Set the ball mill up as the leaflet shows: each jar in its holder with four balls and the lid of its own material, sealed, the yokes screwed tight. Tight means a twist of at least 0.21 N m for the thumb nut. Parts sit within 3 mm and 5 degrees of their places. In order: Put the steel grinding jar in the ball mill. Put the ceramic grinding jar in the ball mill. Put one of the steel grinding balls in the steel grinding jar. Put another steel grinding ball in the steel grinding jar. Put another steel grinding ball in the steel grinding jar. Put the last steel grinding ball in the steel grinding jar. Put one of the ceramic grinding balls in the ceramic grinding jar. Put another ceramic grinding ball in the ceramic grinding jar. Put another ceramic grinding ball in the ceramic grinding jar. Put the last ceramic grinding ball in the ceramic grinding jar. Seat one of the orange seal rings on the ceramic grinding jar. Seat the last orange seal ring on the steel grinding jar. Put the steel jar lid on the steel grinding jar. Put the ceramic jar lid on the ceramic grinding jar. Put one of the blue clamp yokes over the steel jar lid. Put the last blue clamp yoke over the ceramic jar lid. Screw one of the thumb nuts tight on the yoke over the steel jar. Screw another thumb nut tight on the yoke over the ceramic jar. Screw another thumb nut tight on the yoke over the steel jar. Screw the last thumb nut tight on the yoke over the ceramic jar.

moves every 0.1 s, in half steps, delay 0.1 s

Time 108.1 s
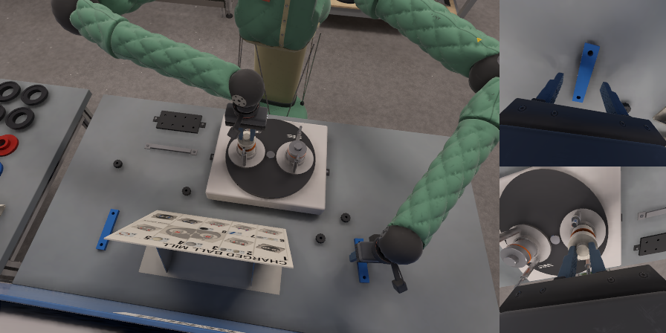C564 R499686367500600500401500516023e389621430 L585719281500600501400500505070e657632382

hold
R499504504 L499510502500500500474
R499512504 L498524503
R498518503 L498528503
R499518502 L498520503
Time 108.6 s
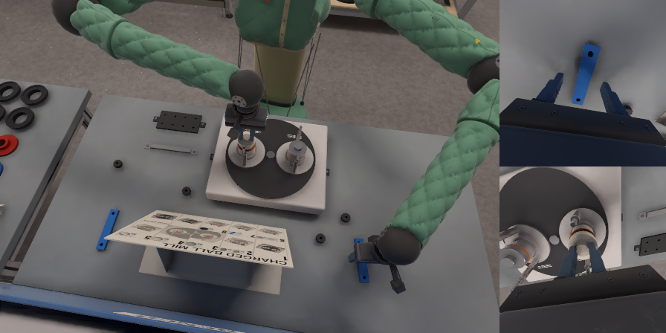C564 R499688367500600500401500516023e389622430 L585722281500600501400500505068e657634382

R499512502 L498510503
hold
hold
hold
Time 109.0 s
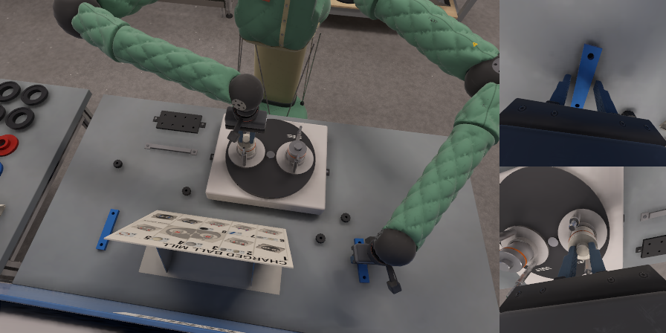C564 R499690367500600500401500516023e389624430 L584725281500600501400500505044e656635381

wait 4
L498494503
hold
hold
hold
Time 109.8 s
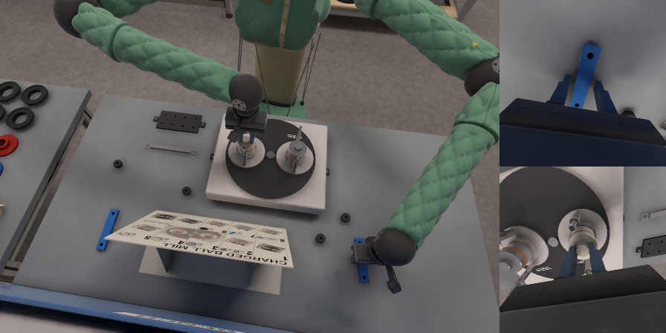C564 R499690367500600500401500516023e389624430 L584725281500600501400500505044e656635381

R499496502
hold
hold
hold
R499498504500500500521 L499496504497500500460
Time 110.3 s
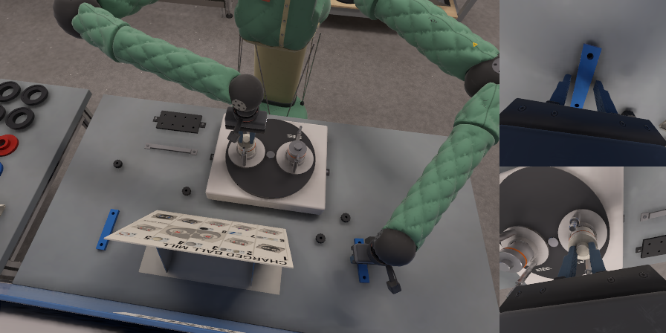C564 R499690367500600500401500516023e389624430 L584725281500600501400500505044e656635381

L499496504498500499460
L500496503500500500465
hold
R499496502
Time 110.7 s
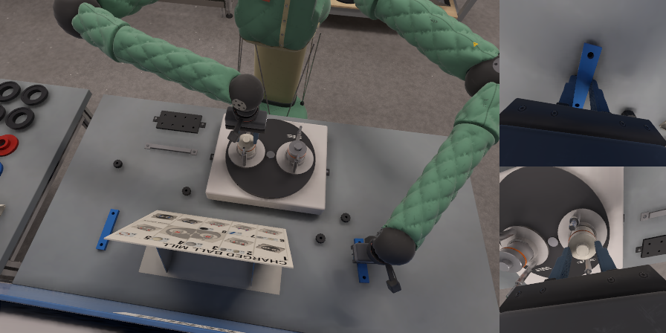C564 R499690367500600500401500516044e389624430 L584725282500600500400500505025e656635382

R494480501498500499500 L494478511
R486458499 L490456523
R458454492497500500500 L481440546500502500500
R425466482497500500500 L471436573500504500500e517480511
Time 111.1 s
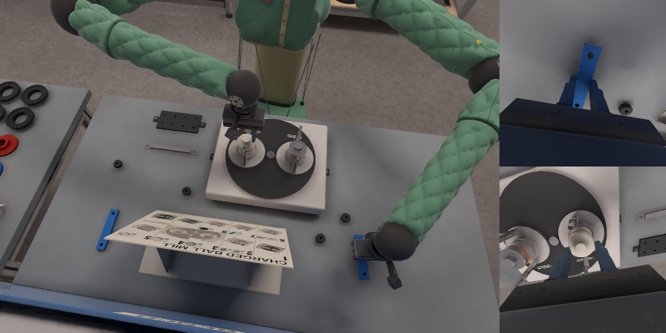C564 R496685366500600499401500516044e388622431 L583720285500600500400500505025e658634383

R403488478497500500500 L462440587e519474515
R399508474494500501500 L461444592501502498500
R401524474 L461448592503504500500
R400526472496500502500e463522534 L461446592502504501500
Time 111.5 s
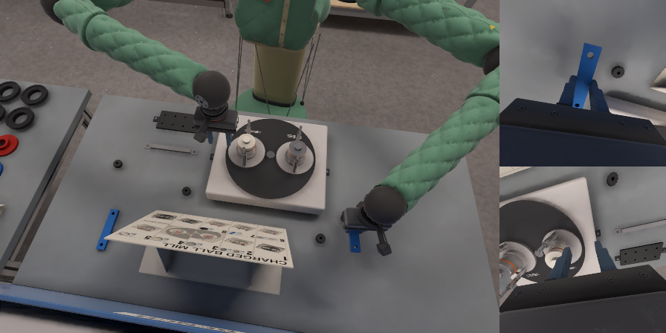C564 R476684361500600496401501516044e378622440 L575708303500600499400500508025e666628388

R404526473496500502500e468520531 L461448589502504501500
R403526475494500501500e472520529 L460446590
R403526475e471528531 L457446588501504498500
R401526474496500502500e479526524 L454446588
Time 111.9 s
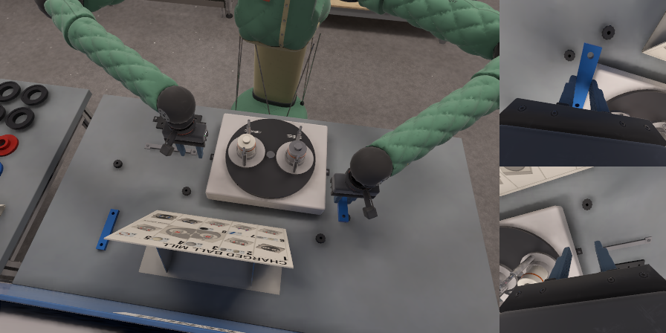C564 R455691354500600494401501516044e369626449 L567697322500600499401500510025e671623393

R403528472496500502500 L449446585502504501500e485476493
R403528472494500501500 L448446583502504501500
R405526469494500501500 L443442580
R402530466496500502500 L439446582501504498500
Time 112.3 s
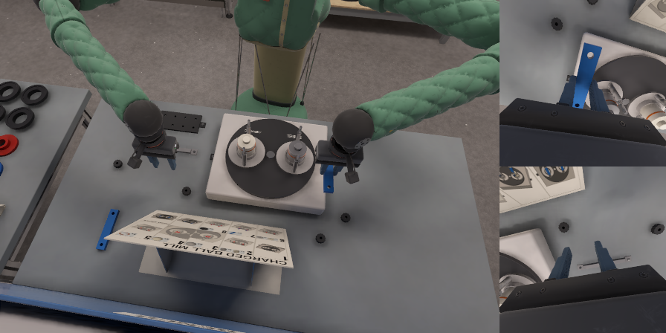C564 R433697348499600491401501516044e363630456 L556686340500600499401500513025e671618394

R407526463496500502500 L437446578
R405528459494500501500 L435448576502504501500e457472477
R410526455494500501500 L445468564e459476478
R415526453494500501500 L459490549
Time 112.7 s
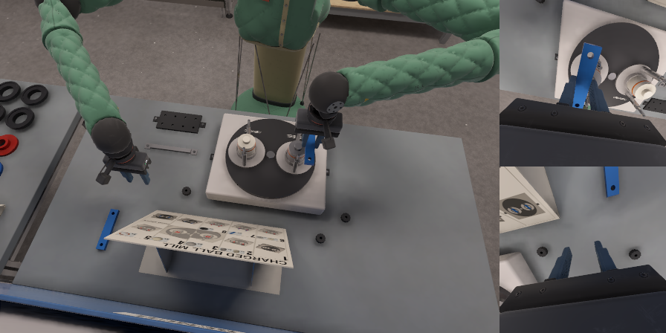C564 R413704339499599488401501516044e360635460 L542675356500600500401500516025e665612391

R422528441493500502500 L475506532500502500500
R430528430 L491510511
R442528424496500502500 L500506503
R451530426496500502500 L502502501
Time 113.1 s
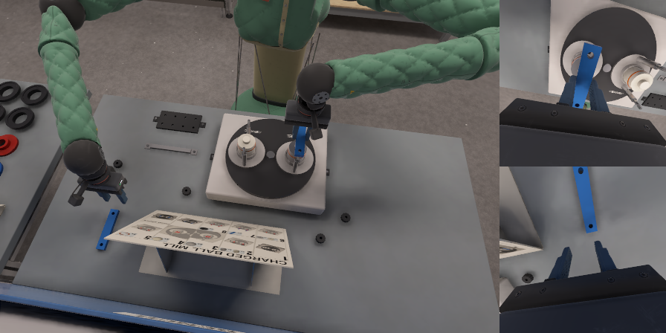C564 R396711325498599485401501516044e362639456 L538677361500600500401500517025e661611388

R463530443496500502500
R480528467496500502500
R494518485
hold
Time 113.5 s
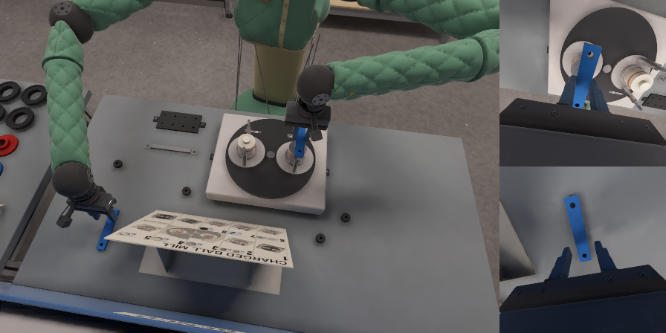C564 R389718314498599484401500516044e368644448 L538677361500600500401500517025e661611388

hold
hold
hold
R500498503
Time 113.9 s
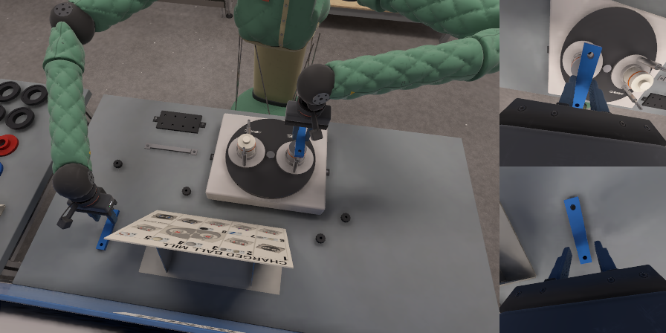C564 R389718314497599483401500516044e369645448 L538677361500600500401500517025e661611388

hold
L500498503
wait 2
R503512500 L502502501
R504526498 L502508501500498500500
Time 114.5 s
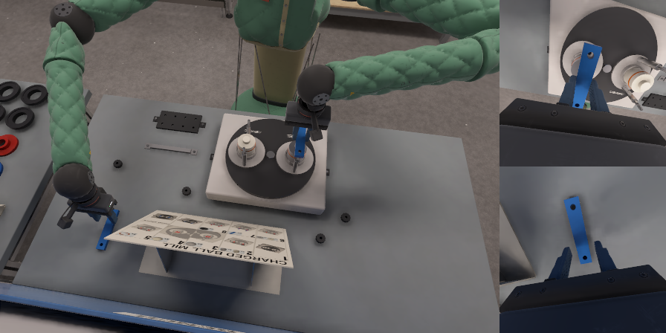C564 R389719314497599483401500516044e369645448 L538678361500600500401500517025e661611388

R501530498e521518476 L500514503
R498520499 L500518503
R500508500 L500522503
L500526503
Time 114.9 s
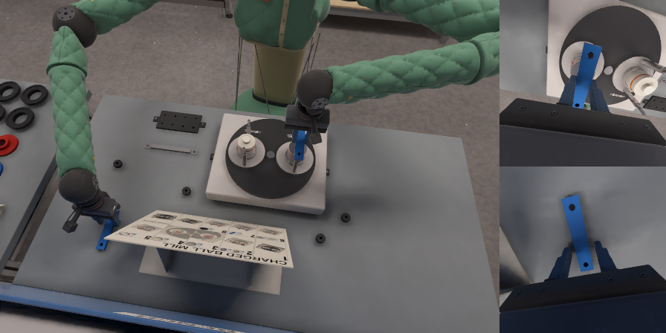C564 R389725313497599483401500516044e370646446 L538682361500600500401500516025e661613388

L500524503
L500520503
L499512502
hold
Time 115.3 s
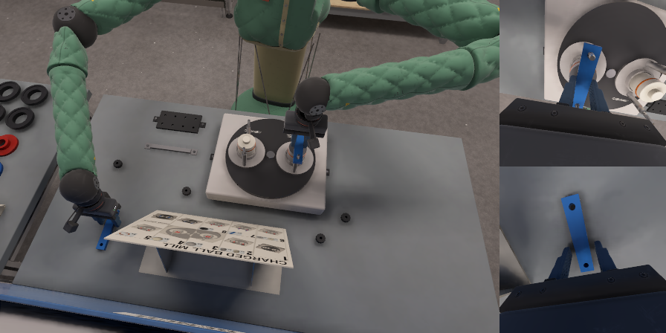C564 R389725313497599483401500516044e370647446 L538687361500600500401500516025e661615387

hold
L500498503
R502498501500502500460 L500498503500500500519
R502496501500502500460
R500496503500500500460
R499496502500500500475
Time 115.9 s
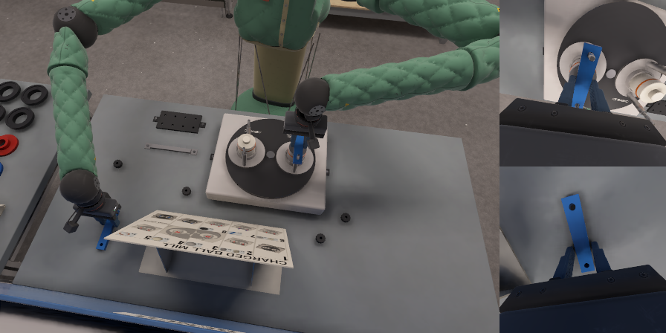C564 R390725313497599483401500516025e370647446 L538687361500600500401500516038e661616387

R499492504 L500492503
R507474513 L500468500500496500500e490486497
R516454528 L502444494500490500500e490476500
R532446553 L508428471500484500500e492476501
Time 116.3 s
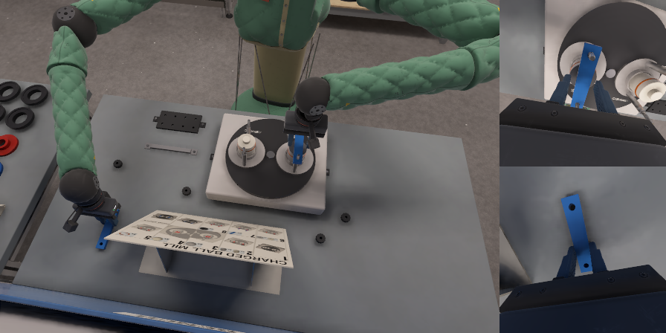C564 R390724314497599483401500517025e369646447 L538685360500600500401500515044e661614387

R546452574 L516436444500478500500e491484498
R560456580 L522472420500476500500e486500492
R566458577 L526512406500476500500e484516485
R572460567 L527542404500476500500e482528481
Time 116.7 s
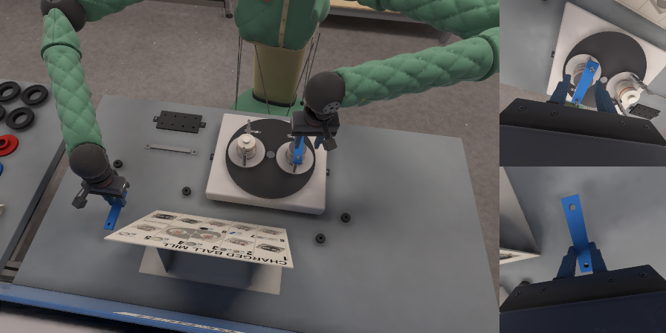C564 R399713327497598483401500517025e362640457 L541674349500600500400500500044e662610389

R582458561 L527554407498474499500e474526477
R589458555 L526558411498474499500
R589458552 L524554414498476499500
R590458547 L524556414497476500500
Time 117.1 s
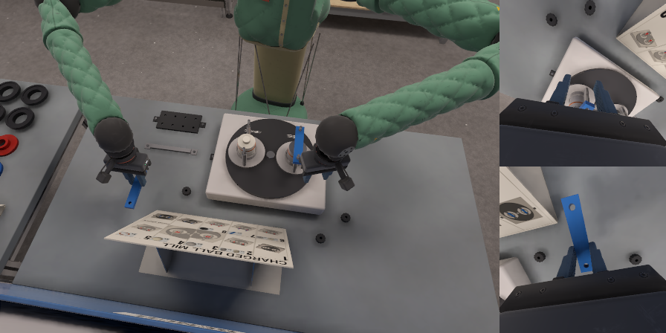C564 R416705340497598483401500517025e359635461 L547685329500600501402500481044e659615386

R592458541 L522558413497476500500e461528472
R596458540 L522564416498476499500
R596458540 L520568422498476499500
R593458537e528478464 L518576438499476502500
